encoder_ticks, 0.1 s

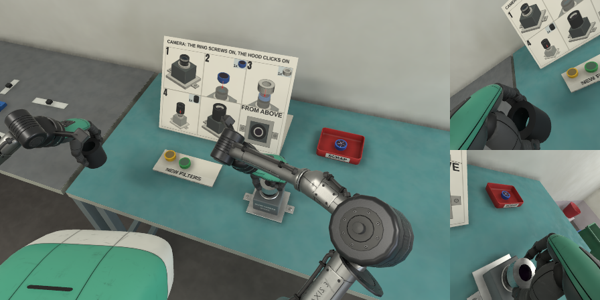R joints -14 139 40 111 96 -95 128, 531 -286 898, 1 0 -100, 20 -98 0, 27, tips 13 17 124, 15 73 125, 7 45 63, -10 43 56, -22 42 51. L joints 120 54 -74 105 78 -84 41, 595 179 972, 0 0 -100, -99 17 0, 49, tips 15 -13 124, 24 -78 125, 6 -76 125, -10 -43 56, -22 -42 51. Torso joints 99. Camera 30 -218 1636, 64 5 -77, 1 -100 -6
1885,3632,2501,3307,3135,970,3501,27,13,17,124,15,73,125,7,45,63,-10,43,56,-22,42,51,3417,2661,1208,3239,2938,1088,2512,49,15,-13,124,24,-78,125,6,-76,125,-10,-43,56,-22,-42,51,99

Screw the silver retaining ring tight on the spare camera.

1879,3643,2503,3296,3151,960,3522,12,21,44,117,18,48,118,7,45,63,-10,42,56,-21,41,51,3417,2661,1208,3240,2938,1088,2512,34,18,-55,111,21,-55,120,6,-57,119,-10,-43,56,-22,-42,51,99
